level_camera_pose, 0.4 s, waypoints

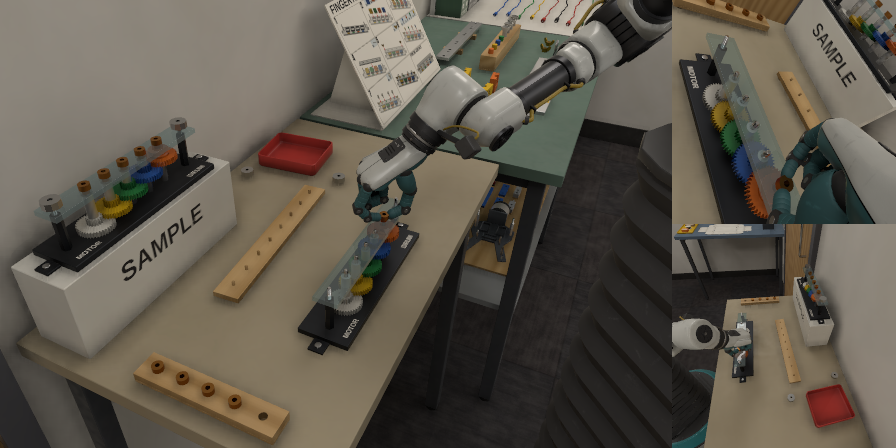R 74 538 742, 0 100 1, -97 0 -24, 4, tips 17 32 106, 19 57 107, 7 45 63, -10 43 56, -22 41 51. Base. Camera 608, 0 59 81, 100 0 0
R519634435500600501403500476004t500500500i500500500m500500500r500500500l500500500 B500500500

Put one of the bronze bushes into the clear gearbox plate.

R519636436500600501403500476000t499501499i501495498l501499501
